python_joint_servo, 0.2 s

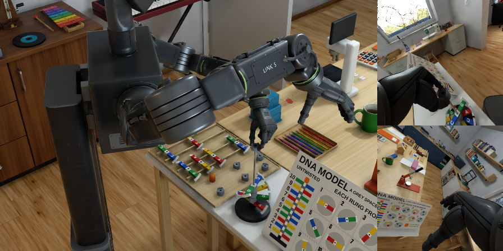R joints -7 126 25 120 102 -57 48, 461 -274 607, 0 0 -100, 100 0 0, 81, tips 13 -10 103, 18 89 104, 3 89 105, -11 90 102, -24 88 86. L joints 40 41 -56 105 83 -64 -16, 422 67 277, -29 -13 -95, -38 92 -1, 12, tips 13 -22 104, 13 -54 105, 6 -38 53, -8 -35 48, -18 -35 43. Torso joints 900. Base. Camera 28 -1148 1266, 12 80 -58, 98 -18 -4
right.servo_j([-0.119, 2.204, 0.430, 2.100, 1.781, -0.988, 0.835])
right.gripper.move(0.081)
right.move_thumb(0.013, -0.010, 0.103)
right.move_index(0.018, 0.089, 0.104)
right.move_middle(0.003, 0.089, 0.105)
right.move_ring(-0.011, 0.090, 0.102)
right.move_little(-0.024, 0.088, 0.086)
left.servo_j([0.699, 0.722, -0.979, 1.827, 1.444, -1.110, -0.285])
left.gripper.move(0.012)
left.move_thumb(0.013, -0.022, 0.104)
left.move_index(0.013, -0.054, 0.105)
left.move_middle(0.006, -0.038, 0.053)
left.move_ring(-0.008, -0.035, 0.048)
left.move_little(-0.018, -0.035, 0.043)
torso.move(0.900)
base.move(0.000, 0.000, 0.000)

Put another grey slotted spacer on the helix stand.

left.servo_j([0.694, 0.720, -0.981, 1.819, 1.443, -1.105, -0.293])
left.gripper.move(0.000)
left.move_thumb(0.014, -0.034, 0.101)
left.move_index(0.014, -0.043, 0.101)
left.move_little(-0.018, -0.034, 0.043)
